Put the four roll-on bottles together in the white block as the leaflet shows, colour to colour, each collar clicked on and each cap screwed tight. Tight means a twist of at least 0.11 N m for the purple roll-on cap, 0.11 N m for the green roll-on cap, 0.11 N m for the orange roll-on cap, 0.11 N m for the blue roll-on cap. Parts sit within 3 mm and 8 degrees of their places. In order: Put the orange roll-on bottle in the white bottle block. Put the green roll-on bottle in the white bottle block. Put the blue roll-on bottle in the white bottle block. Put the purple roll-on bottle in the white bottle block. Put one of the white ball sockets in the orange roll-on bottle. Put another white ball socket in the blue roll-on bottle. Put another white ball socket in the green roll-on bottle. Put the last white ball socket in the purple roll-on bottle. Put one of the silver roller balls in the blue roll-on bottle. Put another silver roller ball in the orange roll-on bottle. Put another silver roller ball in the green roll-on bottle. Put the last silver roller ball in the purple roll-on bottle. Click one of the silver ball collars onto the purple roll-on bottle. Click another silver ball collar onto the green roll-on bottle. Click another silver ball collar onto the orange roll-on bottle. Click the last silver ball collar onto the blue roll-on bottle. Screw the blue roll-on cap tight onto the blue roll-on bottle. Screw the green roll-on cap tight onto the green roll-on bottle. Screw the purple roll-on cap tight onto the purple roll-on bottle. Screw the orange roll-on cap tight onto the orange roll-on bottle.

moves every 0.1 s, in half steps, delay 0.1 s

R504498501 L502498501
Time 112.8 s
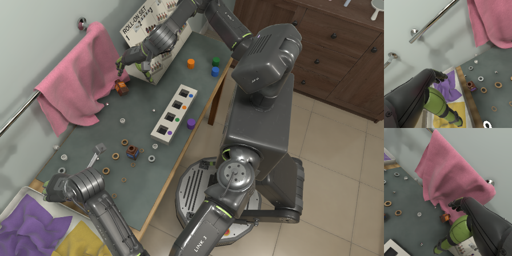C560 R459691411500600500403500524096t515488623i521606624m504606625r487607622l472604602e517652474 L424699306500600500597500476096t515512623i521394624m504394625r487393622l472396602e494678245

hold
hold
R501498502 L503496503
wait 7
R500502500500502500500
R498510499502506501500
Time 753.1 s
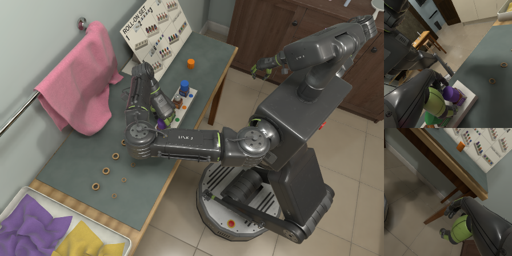C560 R606777491500600500403500525033t515523624i523571625m506571625r490541566l479539560e681676473 L483734389501600499428501570034t515487625i515419626m506457574r490459562l478460556e473675338

Lr500500502l500500501
Ll500499501
L501494498r500500502
L499484498502502501500e501486498
L501470498e501472498
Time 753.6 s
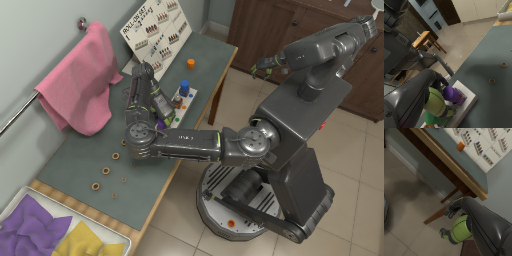C560 R606777491500600500403500525033t515523624i523571625m506571625r490541566l479539560e681676473 L483734389501600499428501570034t515487625i515419626m506457574r490459565l479461559e473675338

L503458497e501460496
L503458497
L501466498e502470499
L501480498
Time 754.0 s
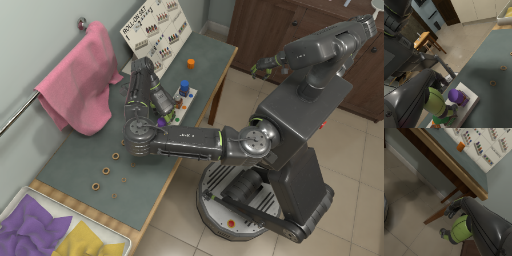C560 R606777491500600500403500525033t515523624i523571625m506571625r490541566l479539560e681676473 L483727389501600500429501570034t515487625i515419626m506457574r490459566l479461559e473668337

hold
hold
hold
L501496502500496500500
L504494507500492500500
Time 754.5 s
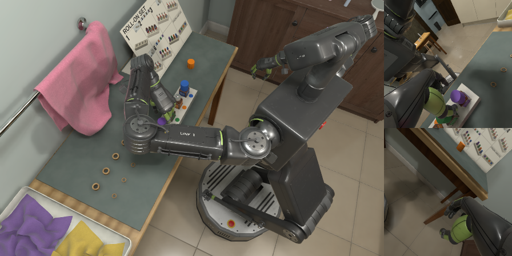C560 R606777491500600500403500525033t515523624i523571625m506571625r490541566l479539560e681676473 L483724389501600500429501570034t515487625i515419626m506457574r490459566l479461559e473666338

L505494514500484500500
L507494520502478501500
L509494529502472501500
L512492534500468500500
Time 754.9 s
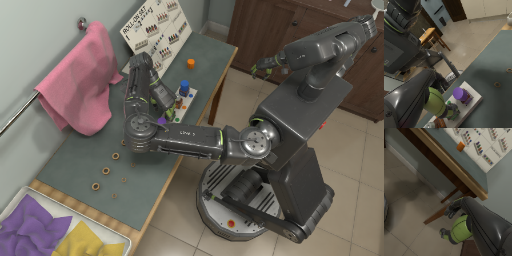C560 R606777491500600500403500525033t515523624i523571625m506571625r490541566l479539560e681676473 L484723393501600500421501562034t515487625i515419626m506457574r490459566l479461559e473666339

L513492537500468500500e502494515
L511492536500466500500
L509490536502466501500
L509488536502468501500
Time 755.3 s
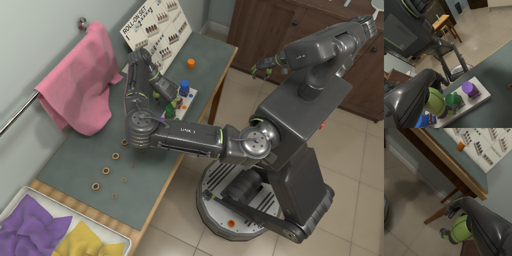C560 R606777491500600500403500525033t515523624i523571625m506571625r490541566l479539560e681676473 L486722401500600499409501541034t515487625i515419626m506457574r490459566l479461559e473665343

L512490534500468500500
L514492535500466500500
L512494534502466501500e502492507
L509496536502468501500
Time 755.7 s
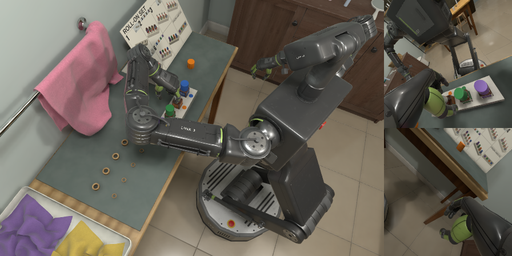C560 R606777491500600500403500525033t515523624i523571625m506571625r490541566l479539560e681676473 L489720409500600499401500517034t515487625i515419626m506457574r490459566l479461559e474665345

L511496536502468501500
L513496538502466501500
L513498538500466500500
L513496538500466500500
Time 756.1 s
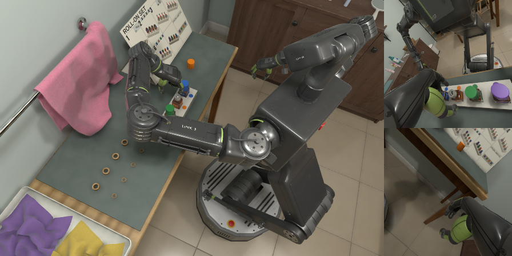C560 R606777491500600500403500525033t515523624i523571625m506571625r490541566l479539560e681676472 L491720418500600500400500492034t515487625i515419626m506457574r490459566l479461559e474664347

L513496538502468501500
L511498536502468501500e502490509
L513500537502468501500
L515498539502466501500
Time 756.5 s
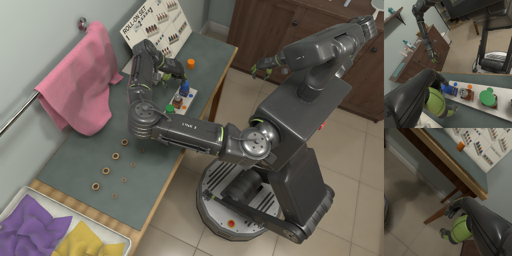C560 R606777491500600500403500525033t515523624i523571625m506571625r490541566l479539560e681676473 L494720427500600499405500467034t515487625i515419626m506457574r490459566l479461559e475663349

L514498541502466501500
L512496540502468501500
L511498538500468500500
L509500537500466500500e506484516
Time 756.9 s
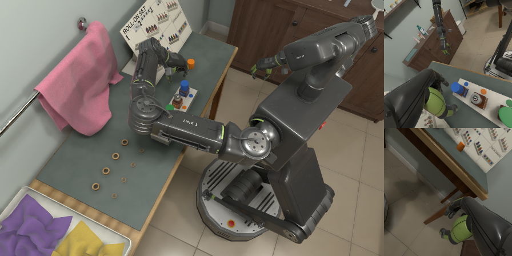C560 R606777491500600500403500525033t515523624i523571625m506571625r490541566l479539560e681676473 L497719436500600500417500445034t515487625i515419626m506457574r490459566l479461559e475662352

L509500537502466501500
L513498538502468501500
L515498537502468501500
L515500537502466501500e514474524
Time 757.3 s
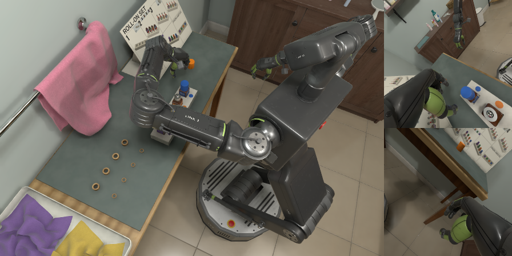C560 R606777491500600500403500525033t515523624i523571625m506571625r490541566l479539560e681676473 L499720445500600500433500426034t515487625i515419626m506457574r490459566l479461559e477659356

L515498539502466501500
L513498538500468500500
L510500540500468500500
L510506542502466501500
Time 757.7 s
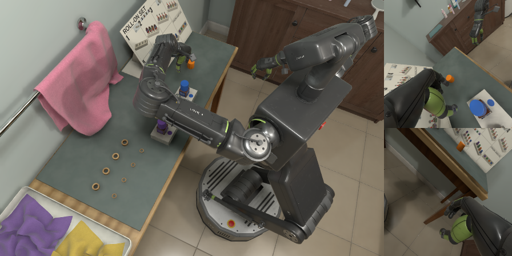C560 R606777491500600500403500525033t515523624i523571625m506571625r490541566l479539560e681676473 L502720454500600500453500412034t515487625i515419626m506457574r490459566l479461559e480653362

L513514545502466501500e535464548
L515520547500466500500
L517526552500466500500e544482563
L519532555502466501500e544502563
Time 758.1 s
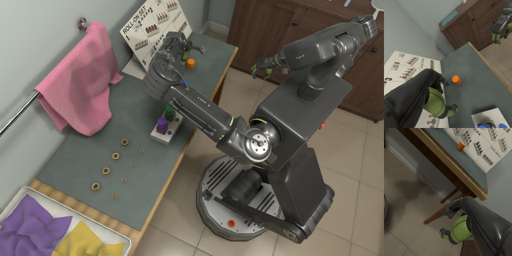C560 R606777491500600500403500525033t515523624i523571625m506571625r490541566l479539560e681676473 L505723465500600499477499403034t515487625i515419626m506457574r490459566l479461559e487647372

L516534558502468501500e543514565
L515536560500468500500e543526565
L515534560501466502500e542534563
L517540552501470502500e538546553
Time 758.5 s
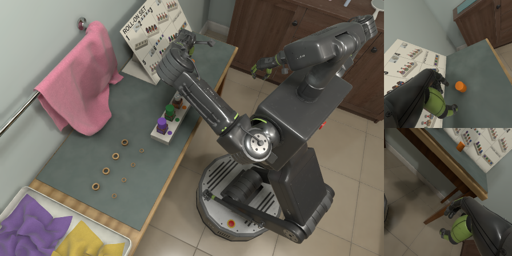C560 R606777491500600500403500525033t515523624i523571625m506571625r490541566l479539560e681676473 L508731478501600499502499400034t515487625i515419626m506457574r490459566l479461559e496649386

L515542537502478501500e527548540
L510544519500488500500e512548524
L502532507
L498520499502498501500e499526504
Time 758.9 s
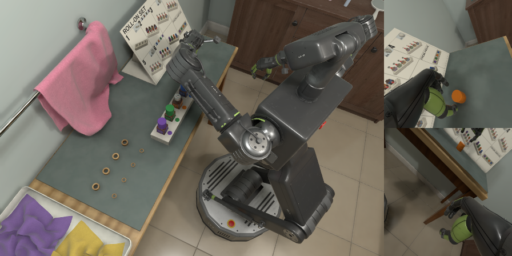C560 R606777491500600500403500525033t515523624i523571625m506571625r490541566l479539560e681676473 L511740487500600499518499402034t515487625i515419626m506457574r490459566l479461559e502659394

hold
L501500496
hold
hold
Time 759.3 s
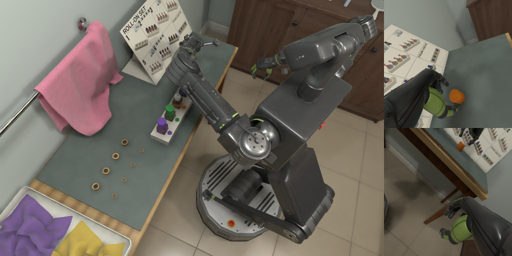C560 R606777491500600500403500525033t515523624i523571625m506571625r490541566l479539560e681676472 L511743487500600500519500402034t515487625i515419626m506457574r490459566l479461559e501662395

hold
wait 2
L499496496
hold
hold
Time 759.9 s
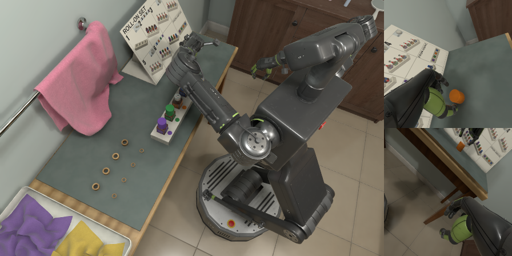C560 R606777491500600500403500525033t515523624i523571625m506571625r490541566l479539560e681676473 L511743487500600500519500402034t515487625i515419626m506457574r490459566l479461559e501662395

hold
L501502498
L502508499e498518501
L502516501
L500520500e499528504
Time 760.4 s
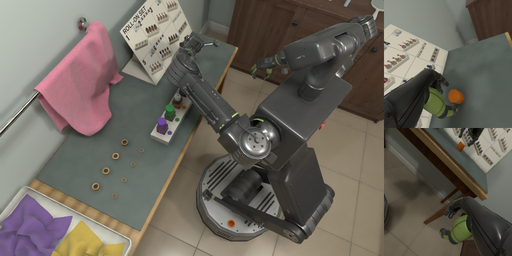C560 R606777491500600500403500525033t515523624i523571625m506571625r490541566l479539560e681676473 L512744487500600500519500402034t515487625i515419626m506457574r490459566l479461559e501664395

L500522500500500500500
L500522500e499530502
L501518498
L499512498e498522499
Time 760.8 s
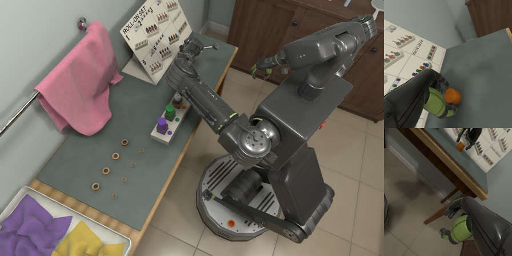C560 R606777491500600500403500524033t515523624i523571625m506571625r490541566l479539560e681676473 L511750488500600500519500402034t515487625i515419626m506457574r490459566l479461559e501670395

L501506496
hold
L501498498
hold
Lt500495500i501506500
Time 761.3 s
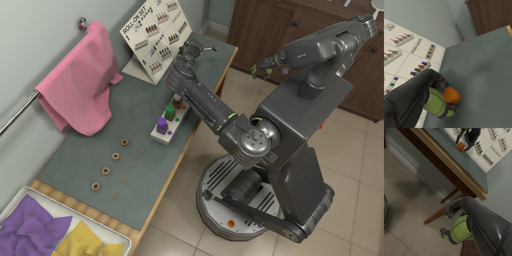C560 R606777491500600500403500525033t515523624i523571625m506571625r490541566l479539560e681676473 L511751488500600500519500402034t515487625i515419626m506457574r490459566l479461559e500672395

L501498496
Lt500495500e499510498
Lt500496500i500507500
Lt500496500i500507500
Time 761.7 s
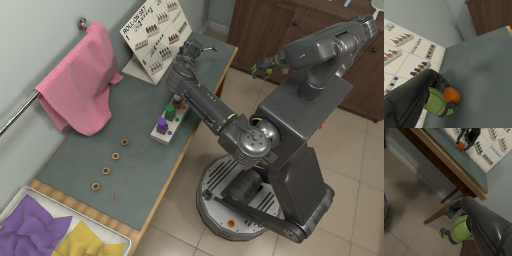C560 R606777491500600500403500525033t515523624i523571625m506571625r490541566l479539560e681676473 L511751488500600500519500402026t515482625i516425626m506457574r490459566l479461559e500673394

Lt500496500i500507500
Lt500495500i500507500
Lt500499500i500503499
Lt500495499i500507498r500500499
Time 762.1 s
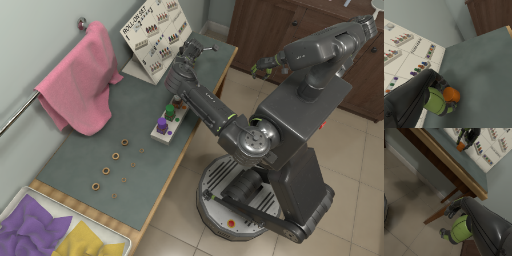C560 R606777491500600500403500525033t515523624i523571625m506571625r490541566l479539560e681676473 L511751488500600500519500402020t515479625i515432626m506457574r490459566l479461559e500673394

Lt500489497i501512496m500500497r500500497l500500498
Lt501484496i502515496
Lm500500497r500500497l501500497
Lm500500497r500500497
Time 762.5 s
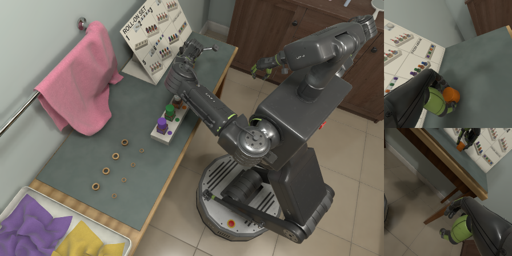C560 R606777491500600500403500525033t515523624i523571625m506571625r490541566l479539560e681676473 L511751487500600500519500402018t515478624i516433625m506457571r490459564l479461558e500673394

Lm500500497l501499498
Lm500500497r500500497l500500498
hold
L499490496m500500497r500500497l500500498
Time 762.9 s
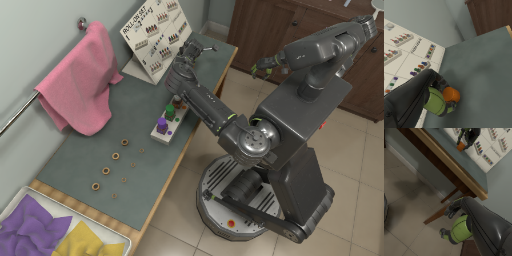C560 R606777491500600500403500525033t515523624i523571625m506571625r490541566l479539560e681676473 L511751487500600500519500402018t515478624i516433625m506456568r490459561l479460555e500673394

L499478496
L500462494500498500500m500500497r500499497l500499498
L499450489500494500500
L497444481500486500500i501515496m500499498l500499498
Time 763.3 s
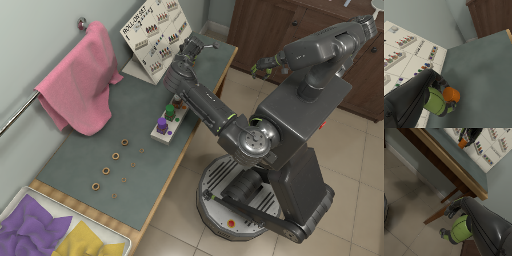C560 R606777491500600500403500525033t515523624i523571625m506571625r490541566l479539560e681676473 L511746487500600500520500402018t515478624i516433625m506456565r490459558l479460553e499671393

L494446469500476500500
L491452463500468500500m500499498r500499499l500499499
L490458458500466500500e485472479
L492460461500468500500
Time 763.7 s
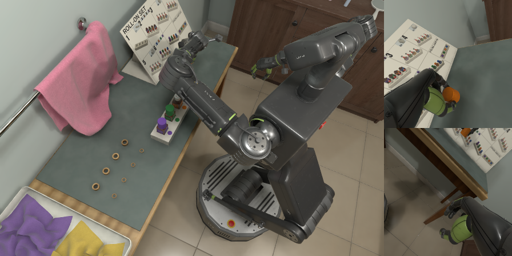C560 R606777491500600500403500525033t515523624i523571625m506571625r490541566l479539560e681676473 L510735481500600500538500408019t515478624i515433625m506455563r490458557l478459551e496661390

L491460463500468500500
L494460461498468499500
L497462458498468499500
L493468455500468500500
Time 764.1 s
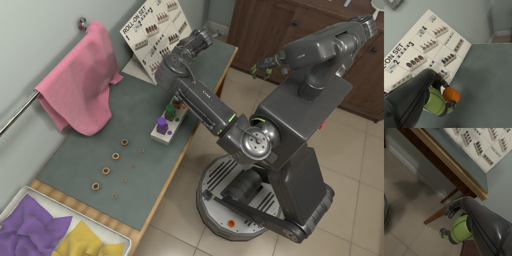C560 R606777491500600500403500524033t515523624i523571625m506571625r490541566l479539560e681676473 L508727473500600500559500420019t515478624i515433625m506455562r490458556l478459551e493655385

L489476454500468500500
L489484454498468499500e503476490
L489488456498468499500
L491492454500468500500
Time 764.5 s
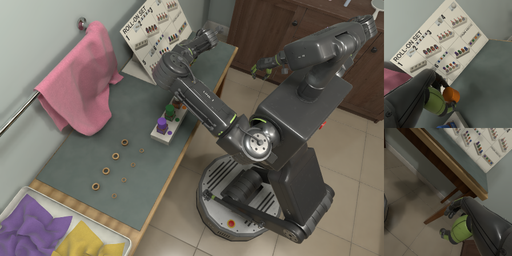C560 R606777491500600500403500525033t515523624i523571625m506571625r490541566l479539560e681676473 L506723463500600500577500436019t515478624i515433625m506455562r490458556l478459551e493649382

L491492454500468500500
L491492454498468499500
L491492456498466499500
L491492456500466500500
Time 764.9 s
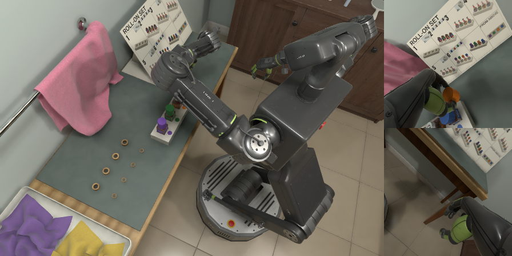C560 R606777491500600500403500525033t515523624i523571625m506571625r490541566l479539560e681676473 L504721454500600500590500457019t515478624i515433625m506455562r490458556l478459551e492647379

L489492454500468500500t500486497r499499499e502486492
L489492448498468501500
L490492442498468501500
L487496439500468500500
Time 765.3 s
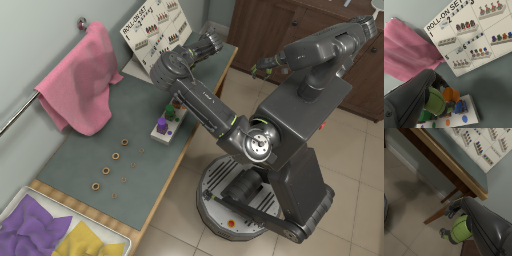C560 R606777491500600500403500525033t515523624i523571625m506571625r490541566l479539560e681676473 L502720443500600500598500481019t515478624i515433625m506455562r490457556l478458551e491644376

L483498438500468500500
L482502435498468499500
L484504436498468499500
L485510440500472500500e489496479
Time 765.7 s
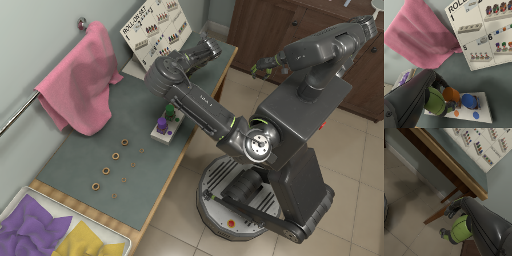C560 R606777491500600500403500525033t515523624i523571625m506571625r490541566l479539560e681676473 L499720430500600500600500505019t515478624i515433625m506455562r490457556l478458551e488643371

L486512449500478500500
L492512467498488499500
L496512484498496499500
L499510496
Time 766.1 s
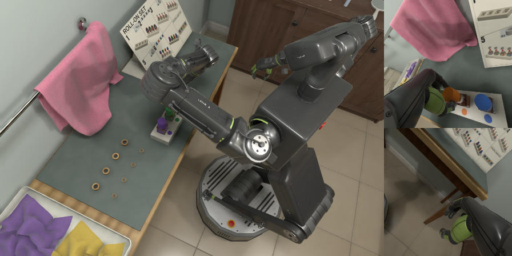C560 R606777491500600500403500525033t515523624i523571625m506571625r490541566l479539560e681676473 L496723421500600500598500519019t515478624i515433625m506455562r490457556l478458551e486643366

L501508498
L501506498
L501508496
L501506496
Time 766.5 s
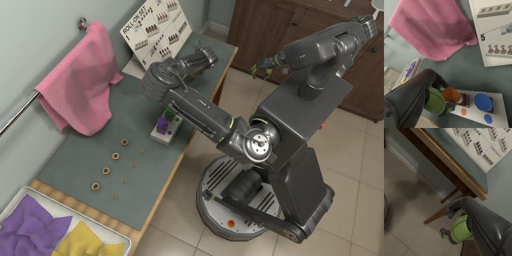C560 R606777491500600500403500525033t515523624i523571625m506571625r490541566l479539560e681676473 L496725421500600500598500519019t515478624i515433625m506455562r490457556l478458551e485645367

L501504498
hold
L501500498
hold
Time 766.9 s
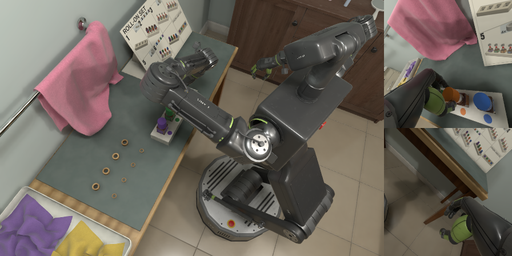C560 R606777491500600500403500525033t515523624i523571625m506571625r490541566l479539560e681676473 L496726421500600500598500519019t515478624i515433625m506455562r490457556l478458551e485645367

Lt499486497i503515496
hold
hold
L501498498
L500500500
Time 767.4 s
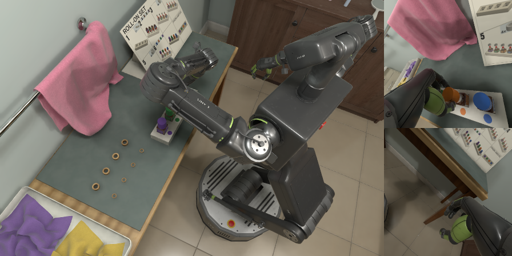C560 R606777491500600500403500525033t515523624i523571625m506571625r490541566l479539560e681676473 L496726421500600500598500518019t513478624i516433626m506455562r490457556l478458551e485646368

L502502501
L502504499t502486497
L501506496
L501508496
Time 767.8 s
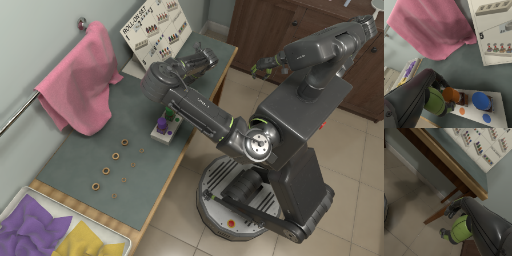C560 R606777491500600500403500525033t515523624i523571625m506571625r490541566l479539560e681676473 L497727422500600500598500519019t513477624i516433626m506455562r490457556l478458551e486646368

L501510498
L499510498
L499508496
L501508496t503486497
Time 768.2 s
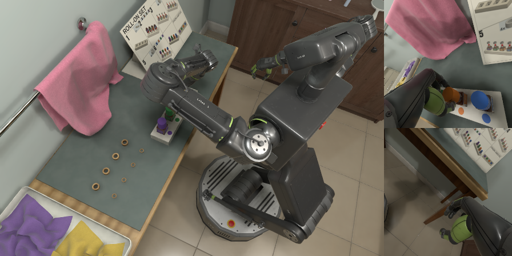C560 R606777491500600500403500525033t515523624i523571625m506571625r490541566l479539560e681676473 L497729422500600499598500518019t514478624i516433626m506455562r490457556l478458551e485647369

L501508496
L501508498
L500508500
L500510500
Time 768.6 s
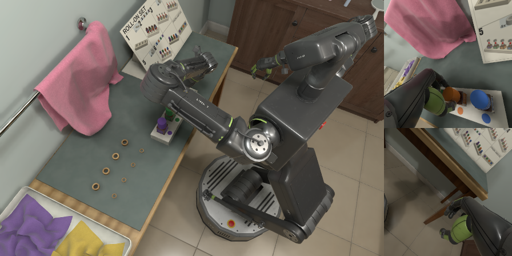C560 R606777491500600500403500525033t515523624i523571625m506571625r490541566l479539560e681676473 L497732421500600500598500519019t515478624i516433626m506455562r490457556l478458551e485649369

L501510498
hold
L501498496
hold
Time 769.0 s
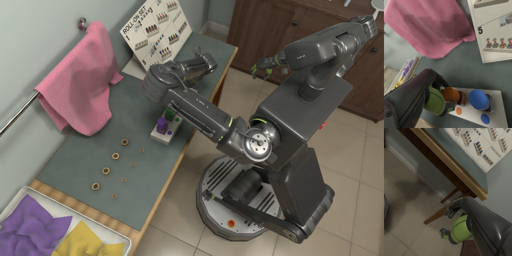C560 R606777491500600500403500525033t515523624i523571625m506571625r490541566l479539560e681676473 L497733422500600500598500519019t515478624i516433625m506455562r490457556l478458551e485650370

hold
hold
hold
hold
L501500498502506501500
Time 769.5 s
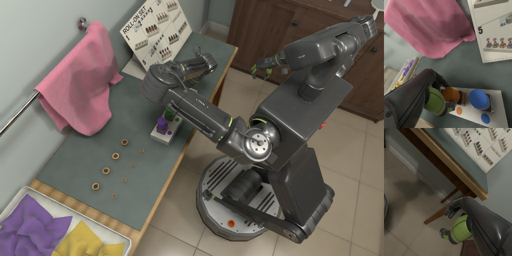C560 R606777491500600500403500525033t515523624i523571625m506571625r490541566l479539560e681676473 L497733422500600500598500519019t515478624i516433626m506455562r490457556l478458551e485650370

L501500498502522501500
L501500498500534500500
L501500498501538498500
L501500498501538498500
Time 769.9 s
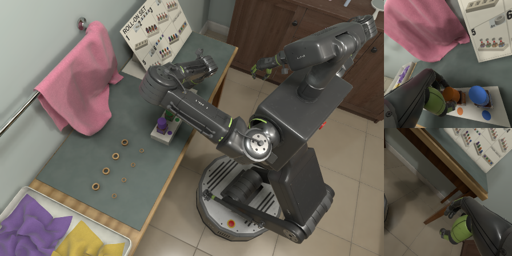C560 R606777491500600500403500525033t515523624i523571625m506571625r490541566l479539560e681676473 L497733422500600500600500505019t515478624i516433625m506455562r490457556l478458551e484649367

L501500498500538500500
L501498498500538500500
L501498498500538500500
L501500498500538500500
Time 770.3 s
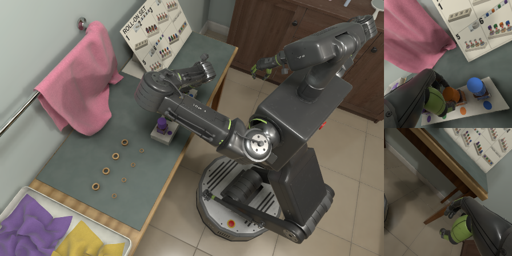C560 R606777491500600500403500525033t515523624i523571625m506571625r490541566l479539560e681676473 L497733422500600500597500476019t516478624i516433625m506455562r490457556l478458551e481648361

L501500498500538500500
L501500498502538499500
L501500498502538499500
L501500498500538500500
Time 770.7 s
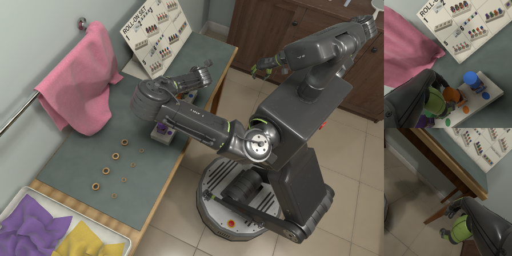C560 R606777491500600500403500525033t515523624i523571625m506571625r490541566l479539560e681676473 L497733422500600500586500450019t516478624i516433625m506455562r490457556l478458551e479649354

L501500498500538500500
L501500498500538500500
L501500498500538500500
L501500498501538498500
